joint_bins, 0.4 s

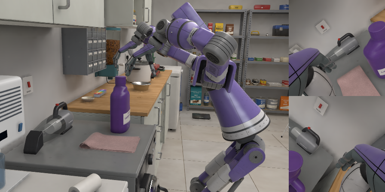R joints 138 26 -76 97 -102 94 -118, 530 -22 332, -1 0 -100, 99 14 -1, 82, tips 15 1 125, 21 96 126, 4 99 125, -12 98 122. L joints 37 115 26 128 105 -74 48, 390 269 331, 0 0 -100, -100 0 0, 96, tips 15 12 123, 21 -106 124, 4 -106 125, -13 -107 122. Torso joints 403. Camera 176 1543 502, 15 -97 -21, -99 -16 2

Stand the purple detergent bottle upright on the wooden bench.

127 99 126 102 123 119 121 226 128 116 126 128 133 127 128 129 128 128 128 128 128 129 129 128 129 128 129 255 128 128 128 128 128 128 128 128 128 128 128 128 128
